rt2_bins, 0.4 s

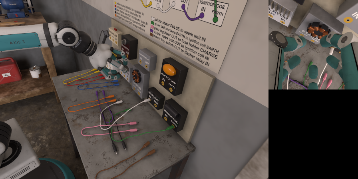R 567 -205 189, 69 -24 -68, -51 -83 -23, 50, tips 0 -33 147, 31 -10 147, 20 27 146, -19 26 146, -31 -10 146. Base. Camera 145 -693 553, 59 55 -59, 71 -70 5

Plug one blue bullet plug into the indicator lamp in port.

0 130 132 124 128 128 128 203 128 134 128 122 130 128 125 123 128 131 123 128 133 129 128 128 128 128
